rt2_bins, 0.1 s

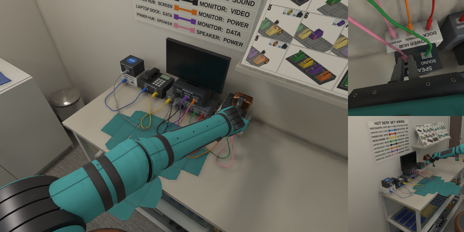R 844 -54 928, 75 11 -65, -14 99 0, 11. Camera 226 -213 1555, 53 43 -73, 65 -76 3

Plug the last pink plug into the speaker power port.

0 128 128 128 126 128 128 196
